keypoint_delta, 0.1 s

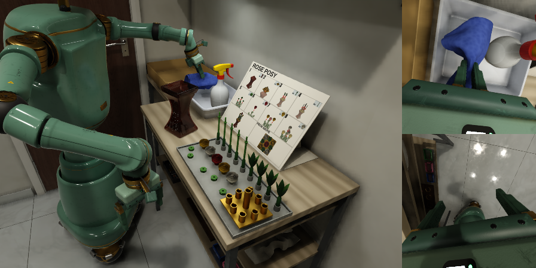R -160 581 493, 1 100 -1, -67 0 -74, 110. L 8 446 1276, 36 92 15, 42 -1 -91, 12. Base. Camera 1393, 1 53 84, 100 -1 0

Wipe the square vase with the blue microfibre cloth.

R506478544499499500499499500 L464472467497501505501501495 B500500500
